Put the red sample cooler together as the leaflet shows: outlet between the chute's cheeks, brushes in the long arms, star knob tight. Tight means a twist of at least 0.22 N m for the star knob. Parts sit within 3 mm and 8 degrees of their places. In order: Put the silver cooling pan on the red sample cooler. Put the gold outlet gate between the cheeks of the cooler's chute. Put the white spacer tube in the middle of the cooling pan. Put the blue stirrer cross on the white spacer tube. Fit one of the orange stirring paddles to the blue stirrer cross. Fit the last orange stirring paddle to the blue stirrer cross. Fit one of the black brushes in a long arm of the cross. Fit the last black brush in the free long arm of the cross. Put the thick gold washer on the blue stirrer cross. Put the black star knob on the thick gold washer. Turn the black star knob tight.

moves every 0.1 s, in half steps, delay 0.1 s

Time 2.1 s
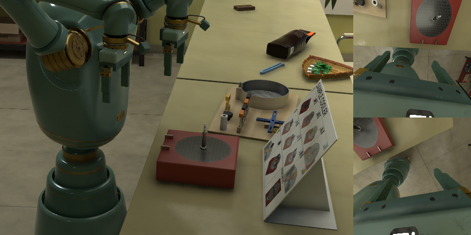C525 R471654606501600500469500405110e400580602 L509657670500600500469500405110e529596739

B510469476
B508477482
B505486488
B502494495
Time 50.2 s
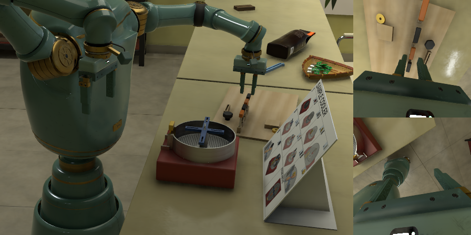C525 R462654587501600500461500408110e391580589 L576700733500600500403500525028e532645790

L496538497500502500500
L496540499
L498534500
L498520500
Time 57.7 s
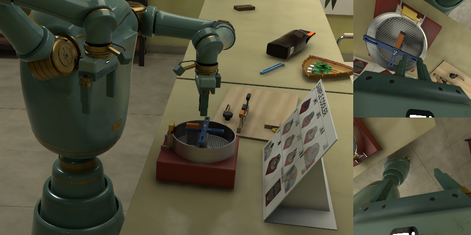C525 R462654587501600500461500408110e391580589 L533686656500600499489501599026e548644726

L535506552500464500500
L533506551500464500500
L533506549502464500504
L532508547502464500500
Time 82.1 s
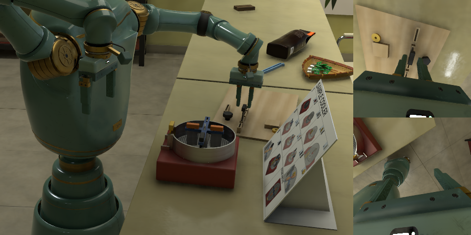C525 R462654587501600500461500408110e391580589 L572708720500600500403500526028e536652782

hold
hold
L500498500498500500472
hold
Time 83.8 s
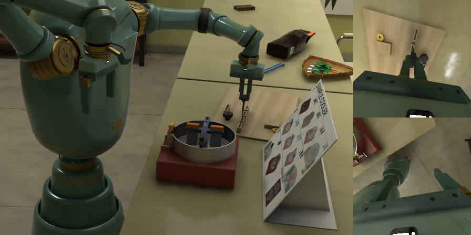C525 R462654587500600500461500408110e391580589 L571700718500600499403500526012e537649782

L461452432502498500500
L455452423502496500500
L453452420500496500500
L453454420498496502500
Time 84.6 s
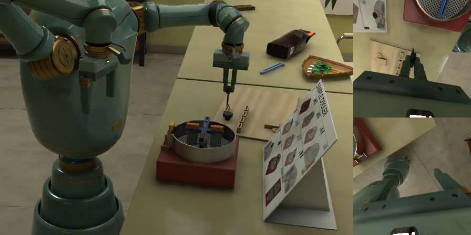C525 R462654587500600500461500408110e391580589 L553680687500600500402500519012e547635758

L449476416498496502500
L449482418498496500500e502484417
L452488424498496500500
L466498445
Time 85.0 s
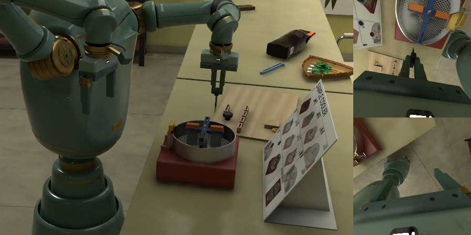C525 R462654587500600500461500408110e391580589 L541675668500600500401500517012e549629739

L479504467
L490504486
hold
L500500500
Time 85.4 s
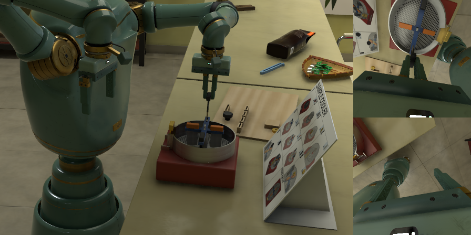C525 R462654587500600500461500408110e391580589 L536675659500600499401500516012e548628730

hold
L500500500
L500508502
L498516502
L498518500
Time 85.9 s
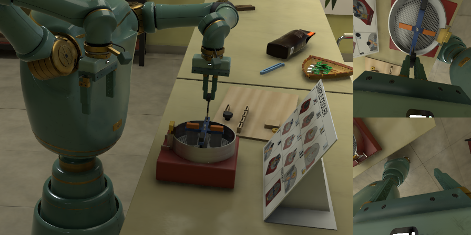C525 R462654587501600500461500408110e391580589 L536676659500600499401500516012e548629730

L500518500
L500526500
L500534502500498500500
L498544502
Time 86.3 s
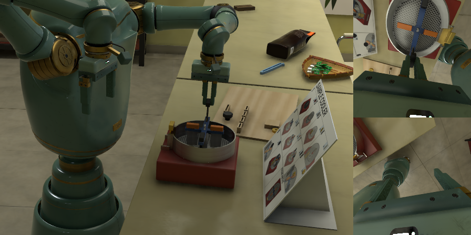C525 R462654587501600500461500408110e391580589 L536681659500600499401500516012e549632730

L498550502
L498542502
L500528502
L500514500
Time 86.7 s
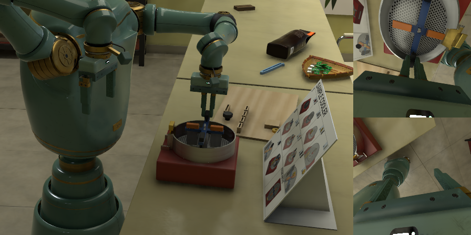C525 R462654587501600500461500408110e391580589 L536691659500600499401500515012e549639730

hold
hold
hold
L500500502500500500515
L500500502500500500514
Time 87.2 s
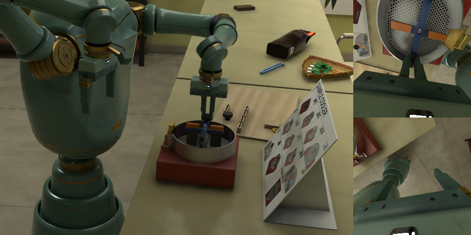C525 R462654587501600500461500408110e391580589 L536693659500600499401500515012e549640730

L498500500
Le500506500
L502486502
L507464505500498500500
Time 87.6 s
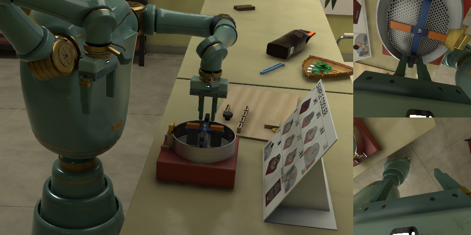C525 R462654587501600500461500408110e391580589 L536693659500600499401500515026e549641730

L525456520500494500503
L555464542500492500500
L576484559500490500504
L584504565502486500500
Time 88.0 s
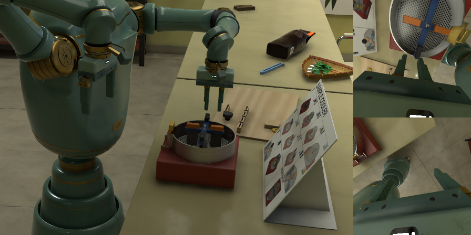C525 R462654587501600500461500408110e391580589 L542686664500600499401500511029e549636736

L584520565502484500500e498526558
L584528565500484498500
L582534564500484498504
L580538562500484500500
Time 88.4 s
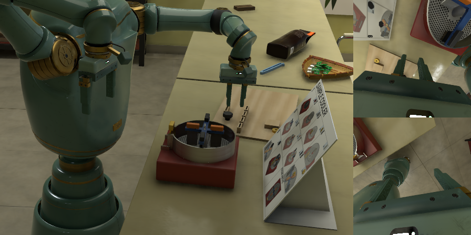C525 R462654587501600500461500408110e391580589 L559688676500600499400500502031e549640749

L580542560500484500500
L578544560500482498500
L577548557500482498504
L575552555500484498500
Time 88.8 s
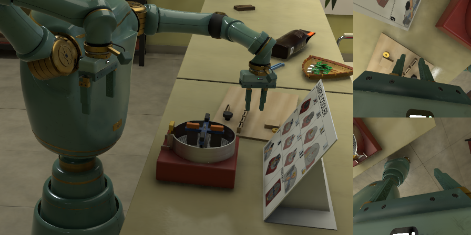C525 R462654587501600500461500408110e391580589 L579698692499600499401499487035e547646757

L573554553500488498500
L568554550500490498500
L555550542500492498503
L536540527500494498500
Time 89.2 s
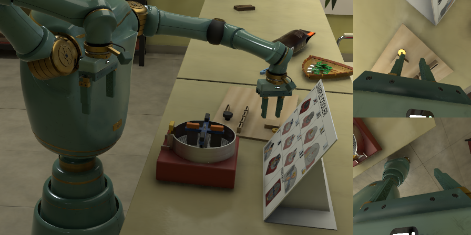C525 R462654587501600500461500408110e391580589 L595710704499600500403499477039e546652757

L518524513
L506510503
hold
L500498500
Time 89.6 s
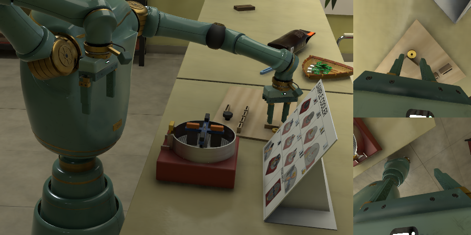C525 R462654587501600500461500408110e391580589 L600716708499600500403499475042e546655755

hold
L500508500
L502526498
L503536496
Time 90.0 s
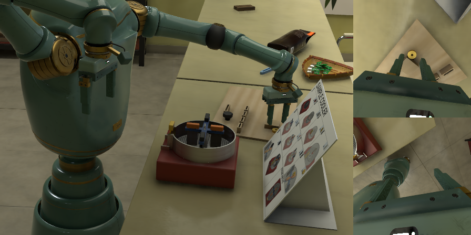C525 R462654587501600500461500408110e391580589 L600718708500600500403500475042e546656755

L500534498
L498522498
L500508500
hold
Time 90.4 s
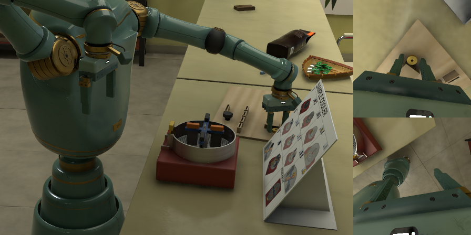C525 R462654587500600500461500408110e391580589 L601724708500600500403500475042e546659753

hold
L498500500500498498460
L498500502500498498460
L500498502500500500473
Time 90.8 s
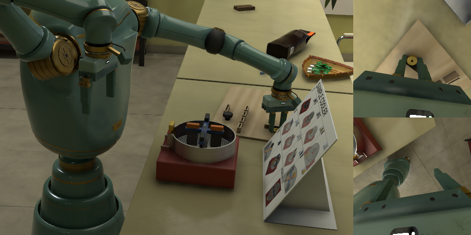C525 R462654587501600500461500408110e391580589 L601724708501600500403501474025e546659753

hold
L498496502
L498476502
L500456502
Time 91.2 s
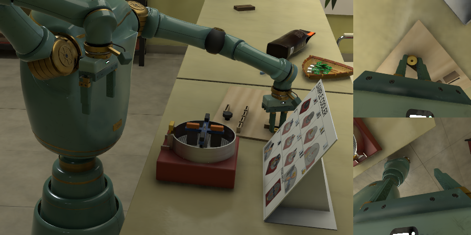C525 R462654587500600500461500408110e391580589 L600724708500600500403500474025e546659754

L500454502
L500462500
L500478500
L500490500
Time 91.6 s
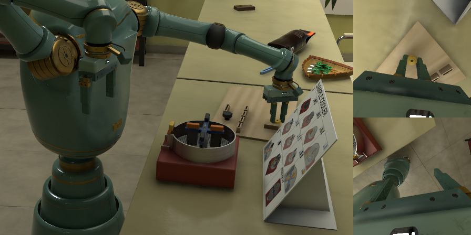C525 R462654587501600500461500408110e391580589 L601715708501600500403501474025e546655755

hold
hold
L486484488500496500500
L468466471500490500500
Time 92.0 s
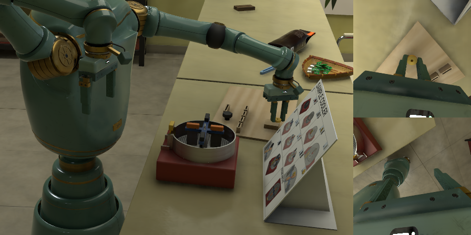C525 R462654587500600500461500408110e391580589 L600714708500600500404500474025e546655755

L450456454500480500500
L438454439500472502500
L431454431500468502500
L429458431500464502500
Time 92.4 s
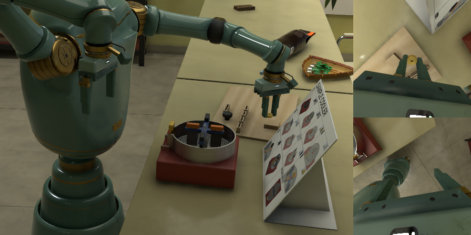C525 R462654587500600500461500408110e391580589 L591706698501600500408501460025e547650756

L431462433500462502500
L432466436500462502500
L432468436500462502500
L434470436498462500500
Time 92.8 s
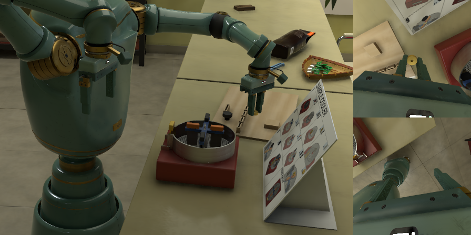C525 R462654587500600500461500408110e391580589 L574697682501600500425501434025e549644751

L436472438498462500500
L434474440500462502500
L432476436500462502500
L431478433500464500500
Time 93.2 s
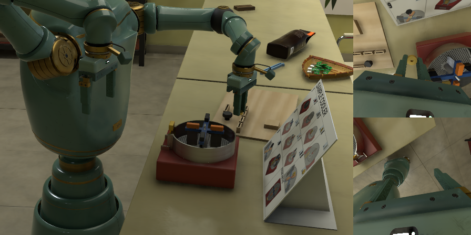C525 R462654587500600500461500408110e391580589 L560691668501600500448500415025e550636741

L427478429500464500500
L426480427498464500500
L425484429498468502500
L431490433500474502500
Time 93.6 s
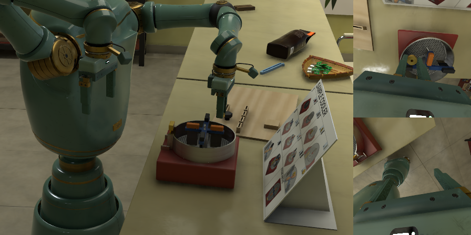C525 R462654587500600500461500408110e391580589 L543687652501600500473501404025e548628726

L447500450500482500500
L466506469498490500500
L486506488498496500500
L496502497
